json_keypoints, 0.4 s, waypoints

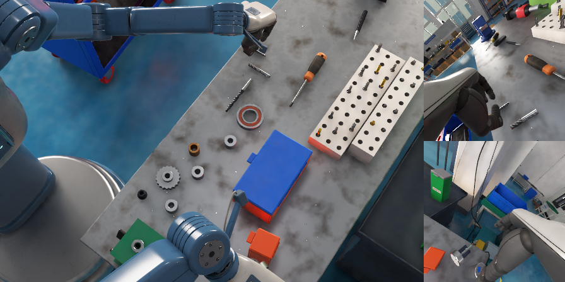R 805 142 303, 0 0 -100, 100 0 0, 136, tips 21 -15 175, 30 148 177, 6 149 178, -18 150 173, -40 147 146. L 374 792 29, 0 0 -100, -3 -100 0, 6, tips 24 -47 154, 25 -87 156, 9 -62 105, -14 -57 94, -30 -56 84. Camera 822 10 1370, -26 30 -92, 81 59 -3
{"right": {"points": [805.0, 141.7, 423.3, 726.5, 141.6, 303.5, 882.8, 141.5, 303.0], "thumb": [21.2, -15.4, 175.3], "index": [29.9, 148.4, 177.0], "middle": [5.6, 149.1, 178.0], "ring": [-17.8, 149.7, 172.7], "little": [-39.9, 147.0, 145.9]}, "left": {"points": [373.5, 792.4, 149.2, 373.2, 779.1, 29.3, 374.0, 805.4, 29.2], "thumb": [24.4, -46.8, 154.5], "index": [25.2, -87.0, 156.3], "middle": [9.0, -61.9, 105.3], "ring": [-14.0, -57.0, 93.9], "little": [-29.9, -55.9, 84.3]}}

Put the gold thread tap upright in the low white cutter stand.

{"right": {"points": [804.5, 141.6, 423.5, 726.3, 141.4, 303.6, 882.6, 141.3, 303.5]}, "left": {"points": [339.3, 786.6, 149.0, 338.7, 773.0, 29.0, 339.4, 799.3, 28.9], "thumb": [24.1, -46.6, 154.1], "index": [25.1, -87.1, 156.4], "middle": [8.9, -61.5, 105.1], "ring": [-14.2, -56.4, 94.0], "little": [-29.5, -55.9, 84.4]}}
